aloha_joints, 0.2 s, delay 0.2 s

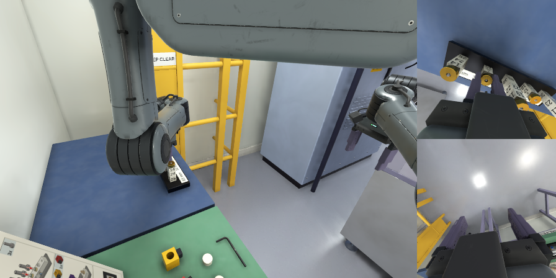R joints -20 8 5 125 32 -108 27, 300 -339 196, 0 0 -100, -87 -50 0, 94. L joints -20 -8 7 109 58 -85 80, 263 319 76, 1 0 -100, 55 84 1, 26. Torso joints 667. Base. Camera -324 13 538, 84 20 -50, 25 -97 3
[-0.358, -0.135, 0.124, 1.904, 1.004, -1.476, 1.398, 0.27, -0.343, 0.146, 0.089, 2.179, 0.559, -1.892, 0.476, 1.00, 0.667, 0.000, 0.000, 0.000]

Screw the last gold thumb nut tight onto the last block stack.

[-0.362, -0.137, 0.099, 1.901, 1.015, -1.464, 1.408, 0.00, -0.342, 0.148, 0.094, 2.180, 0.559, -1.895, 0.472, 1.00, 0.667, 0.000, 0.000, 0.000]
